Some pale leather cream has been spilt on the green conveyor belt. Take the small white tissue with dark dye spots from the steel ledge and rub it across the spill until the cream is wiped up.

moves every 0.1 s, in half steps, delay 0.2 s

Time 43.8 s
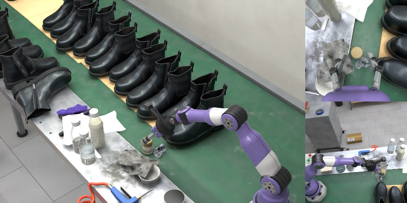C541 R486832585453580538563500578058

R500500500
hold
R497506502
R495514504
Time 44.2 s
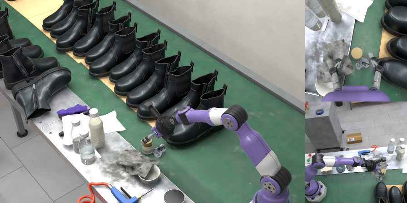C541 R486832585453579538563500578058

R494524505
R492530506
R492528506
R494522505
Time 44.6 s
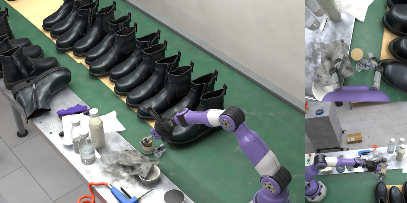C541 R484837586453580538563500578058

R497516502
R498510501
hold
R500502500
